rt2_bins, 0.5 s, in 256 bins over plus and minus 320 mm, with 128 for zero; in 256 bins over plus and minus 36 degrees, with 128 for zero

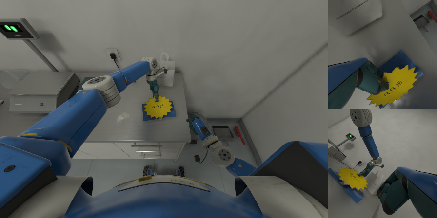R 408 -133 1013, 69 32 -65, 59 26 76, 0, tips 21 44 81, 18 47 124, 6 43 75. L 578 45 979, -83 -16 -54, -53 -10 84, 0, tips 15 -39 124, 22 -50 125, 4 -51 125. Base. Head 0 55. Camera 125 -2 1530, 57 0 -82, 0 -100 0

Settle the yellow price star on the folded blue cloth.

0 126 124 129 130 121 129 255 128 128 128 128 128 128 128 128 128 127 128 124 128 130 128 255 128 128 128 128 128 128 128 128 128 128 128 128 128 128
